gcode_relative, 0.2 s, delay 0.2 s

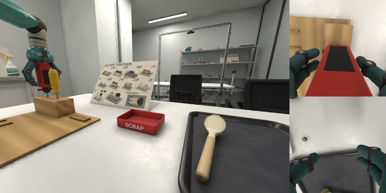R 427 -278 926, 16 3 -99, -99 1 -16, 65, tips 0 -41 146, 12 41 147, -12 41 147. L 316 709 901, 0 0 -100, 99 17 0, 61, tips 0 40 146, 12 -39 147, -12 -38 147. Base. Head 34 12. Camera 169 53 933, 81 55 -20, 57 -83 0

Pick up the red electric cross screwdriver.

T1 G91 G1 X0.0 Y0.0 Z0.0 A0.0 B0.0 C0.0 S65.4
T2 G91 G1 X0.0 Y0.0 Z0.0 A0.0 B0.0 C0.0 S45.0
T2 M100 (thumb) 0.0 -4.4 0.1
T2 M100 (index) 0.0 4.2 0.0
T2 M100 (middle) 0.0 4.2 0.0
